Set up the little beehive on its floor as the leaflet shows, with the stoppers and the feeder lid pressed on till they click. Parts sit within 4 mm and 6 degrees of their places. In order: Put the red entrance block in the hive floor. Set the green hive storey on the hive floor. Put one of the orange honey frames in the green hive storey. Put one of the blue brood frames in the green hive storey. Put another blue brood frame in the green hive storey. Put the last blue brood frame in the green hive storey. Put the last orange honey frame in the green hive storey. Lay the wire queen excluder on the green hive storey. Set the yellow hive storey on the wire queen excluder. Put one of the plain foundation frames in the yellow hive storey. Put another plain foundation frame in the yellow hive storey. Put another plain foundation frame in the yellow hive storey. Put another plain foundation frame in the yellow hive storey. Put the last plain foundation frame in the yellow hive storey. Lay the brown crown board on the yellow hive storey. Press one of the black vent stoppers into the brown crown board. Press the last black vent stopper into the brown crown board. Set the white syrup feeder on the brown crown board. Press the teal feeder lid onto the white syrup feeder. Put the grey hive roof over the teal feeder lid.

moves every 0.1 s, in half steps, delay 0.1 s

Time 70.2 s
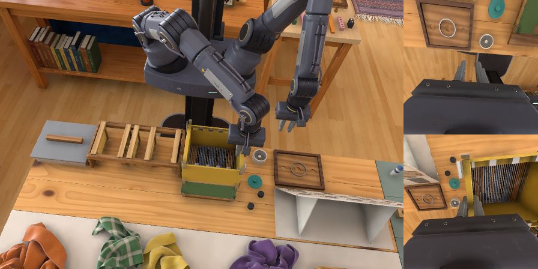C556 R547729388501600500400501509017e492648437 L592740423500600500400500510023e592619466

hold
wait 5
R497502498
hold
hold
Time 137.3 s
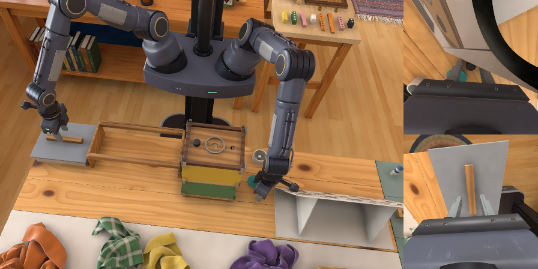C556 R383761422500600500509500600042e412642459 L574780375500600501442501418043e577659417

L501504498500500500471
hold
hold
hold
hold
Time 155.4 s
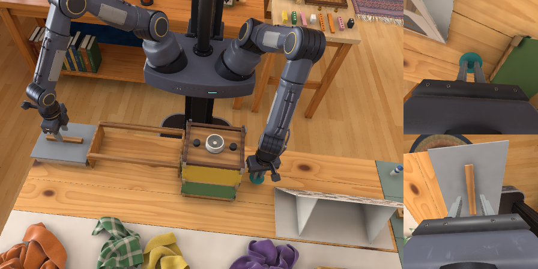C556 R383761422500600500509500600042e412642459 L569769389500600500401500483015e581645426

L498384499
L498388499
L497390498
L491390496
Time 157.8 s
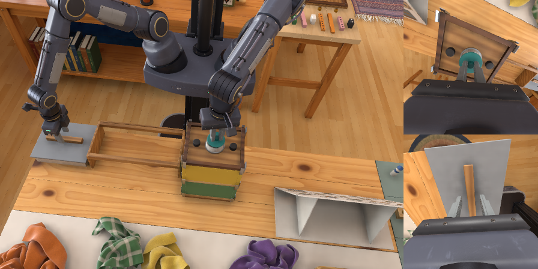C556 R383765423500600500509500600042e411645457 L525710390500600500401500483015e565623447

R500524500 L498520499
R501510498 L501520498
hold
hold
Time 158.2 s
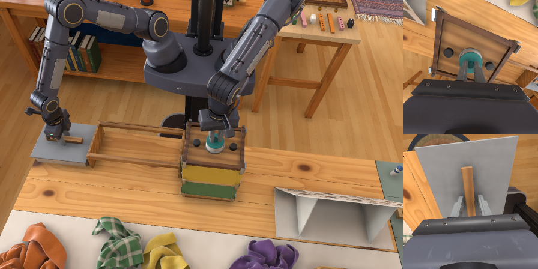C556 R382770423500600500509500600026e409648456 L524712390500600499401500484015e565623446

hold
hold
hold
R500470496e502472527 L500512500500500500515
R499436494 L498506499500500500510
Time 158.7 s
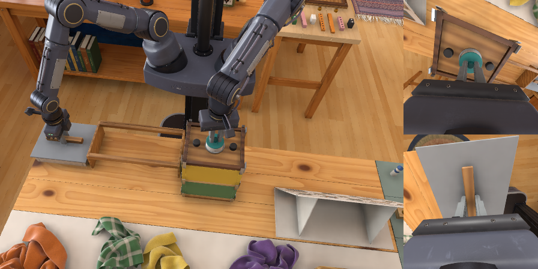C556 R382770423500600500509500600020e409648456 L524712390500600499401500484015e565623446

R502402494 L498504499
R509390497 L500500500502500501500
R524382492 L505478503
R542386487 L518450509500500500540
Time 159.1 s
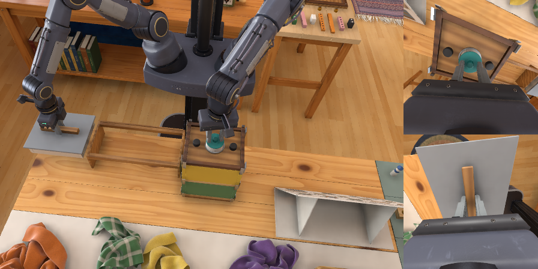C556 R384747422500600500509500600020e416634465 L524711390500600500401500484025e565623447

R565396480 L539436525500500500540
R582406476 L559438541502500501540
R596428476 L578450548502500501540
R605442473 L589458550500500500540
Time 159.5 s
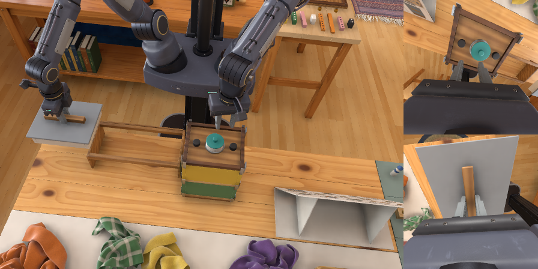C556 R397730419500600500509500600020e423626471 L532699396500600499401500484042e571618455

R609452470 L594466553501500498540
R614452466 L596468557503500499540
R612452470 L594468561503500499533
R607454474 L591468561
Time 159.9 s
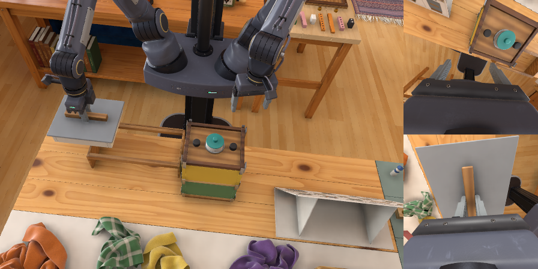C556 R420719414500600500509500600020e431620475 L551691408500600500401500484099e583614472

R604452474 L591470558
R607448474 L595472556
R605448473 L595472552
R607450474 L594472551
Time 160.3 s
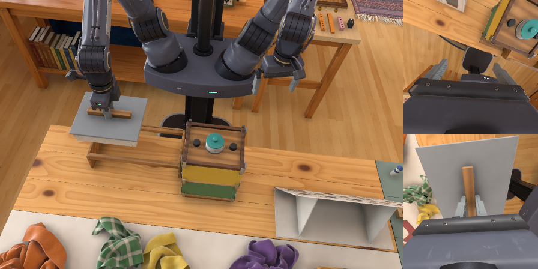C556 R444707409500600500509500600020e438617476 L573684422500600500401500484110e593614494

R609456475 L584490551
R611458476e522496495 L571510548
R606456475 L544530531
R604452472 L522540514
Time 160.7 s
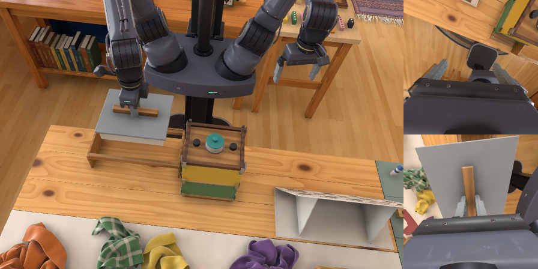C556 R464699405500600500509500600020e442617473 L586683432500600500401500484110e595616505

R602452471 L506530502
R604454472
R611450471
R607450471
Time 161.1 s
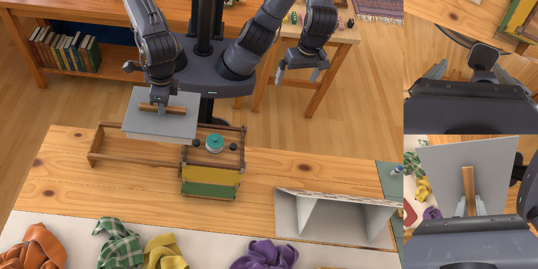C556 R485689400500600500509500600020e451618467 L588688433500600500401500484110e595616507

R607450471 L499502497
R605458470
R608482469
R605514470
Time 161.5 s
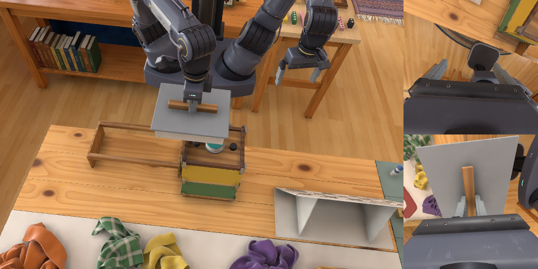C556 R508679395500600500509500600020e464621458 L588688433500600500401500484110e595616507

R584552476
R558580480
R525580487
R507566493
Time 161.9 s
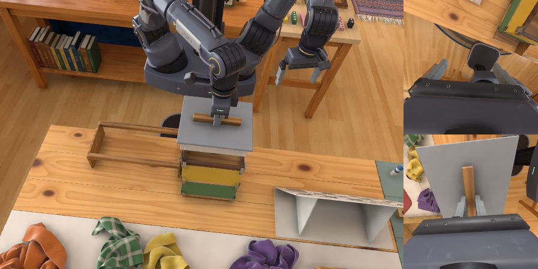C556 R524691390500600500509500600020e476628451 L588688433500600500401500484110e595616507

R498534496
hold
R499500497
hold
hold
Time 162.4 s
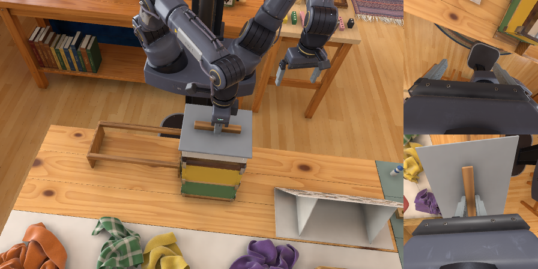C556 R524697390500600500509500600020e477629449 L588688433500600500401500484110e595616507

hold
R495502497 L495502497
hold
L495500497
L497500498
hold
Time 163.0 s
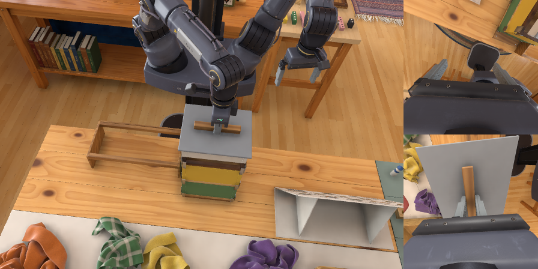C556 R524697390500600500509500600020e477629449 L588688433500600500401500484110e595616507

hold
R498514496e490494505
R499530494
R498538496
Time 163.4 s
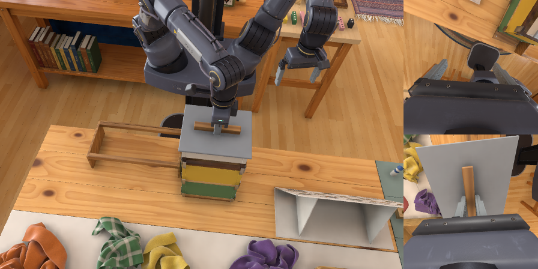C556 R524699390500600500508500600020e477630449 L588688433500600500401500484110e595616507

R499534497
R497528501
R497522501500500500514
R497514501500500500513
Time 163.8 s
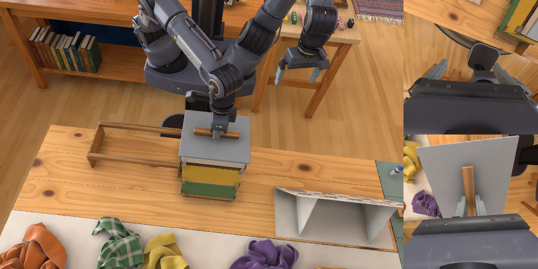C556 R524705390500600500509500600020e477631447 L588688433500600500401500484110e595616507

hold
R495502497
hold
hold
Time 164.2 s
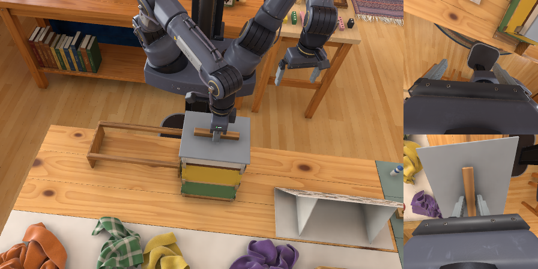C556 R524706390500600499509501600033e476631447 L588688433500600500401500484110e595616507

hold
hold
R493474500
R482448505
R457440520500494500500
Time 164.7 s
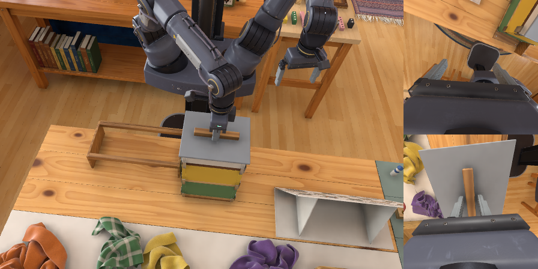C556 R523703391500600500509500600033e476630448 L588688433500600500401500484110e595616507

R431454534500490500540
R413470546500486500540
R407482557500486500540
R408492558502486501540
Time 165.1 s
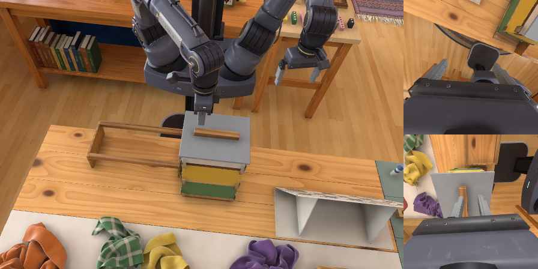C556 R509694399500600499501501600033e466622457 L588688433500600500401500484110e595616507

R409494556502486501540
R409496553502486501540
R402496556502486501540
R402498553503486499527
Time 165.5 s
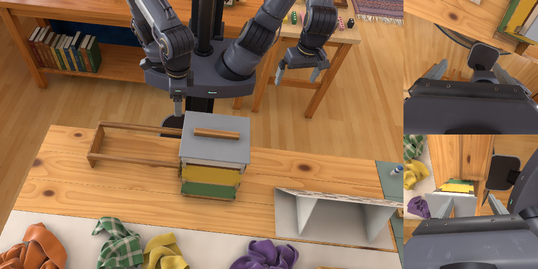C556 R491692411500600499491501600090e452616470 L588688433500600500401500484110e595616507

R401498551503486499500
R397498553502486501500
R399502554502486501500
R408516550502486501500
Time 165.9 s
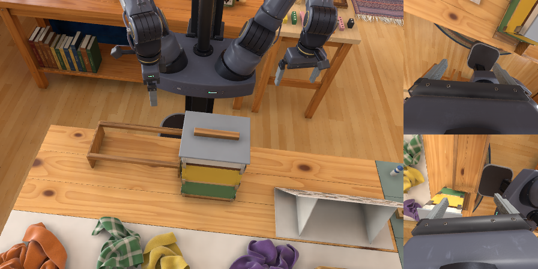C556 R470691422500600499481501598110e441613486 L588688433500600500401500484110e595616506

R423530543502488501500
R452542526
R477548514500498500500
R494534501
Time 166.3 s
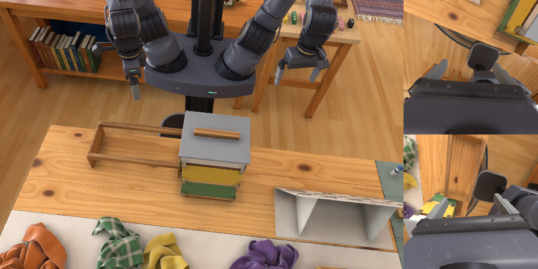C556 R457698431500600500474500597110e436613498 L587688433500600500401500484110e595616506

R498514499
hold
hold
hold
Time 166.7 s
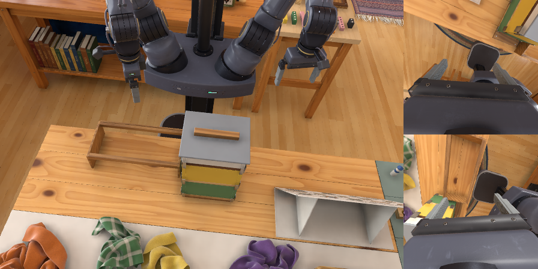C556 R456700431500600499474501597110e436613497 L588688433500600500401500484110e595616506

hold
hold
R500502496
hold
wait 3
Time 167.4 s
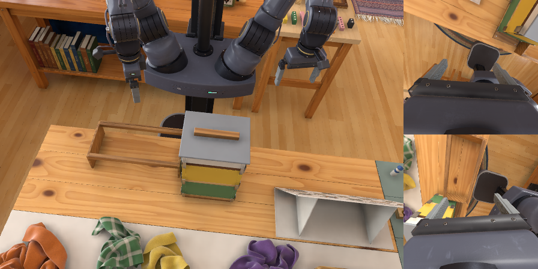C556 R457700431500600499474501597110e436613497 L588688433500600500401500484110e595616506

hold
hold
hold
hold
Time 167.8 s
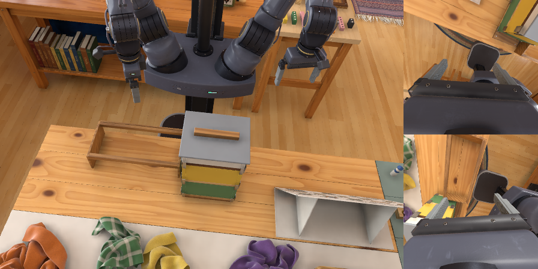C556 R457700431500600499474501597110e436613497 L588688433500600500401500484110e595616506

done
